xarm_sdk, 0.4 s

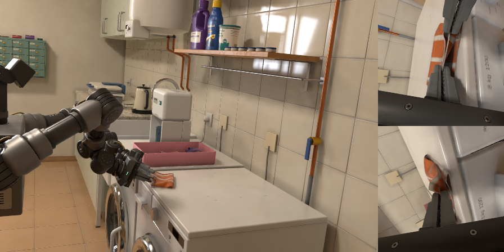R 601 -15 877, 93 4 -37, -37 10 -92, 2. L 632 58 877, 68 -66 -32, -31 13 -94, 3. Base. Camera 168 -1402 1375, 38 91 -18, 92 -38 8
right.set_servo_cartesian([601.2, -14.8, 877.1, -111.7, 6.1, -90.0])
right.set_gripper_position(17)
left.set_servo_cartesian([631.7, 58.3, 877.3, -108.8, -6.6, -131.7])
left.set_gripper_position(21)
base.move(0.0, 0.0, 0.0)

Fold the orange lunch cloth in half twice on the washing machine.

right.set_servo_cartesian([600.0, -14.7, 873.3, -111.5, 5.9, -89.8])
right.set_gripper_position(0)
left.set_servo_cartesian([630.7, 58.4, 873.7, -107.9, -7.2, -131.8])
left.set_gripper_position(0)
base.move(-0.1, 0.0, 0.0)
